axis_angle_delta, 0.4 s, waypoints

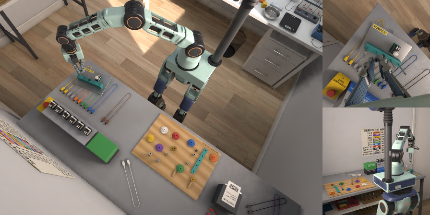R 434 -504 150, 0 0 -100, -84 54 0, 13. Base. Camera 781 187 1173, -39 -14 -91, -56 82 11

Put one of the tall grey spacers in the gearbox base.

position: 0.0 0.0 -2.6; rotation: -0.56 -0.82 0.07 0.1; gripper: 0.8
base: 0.0 0.0 0.0
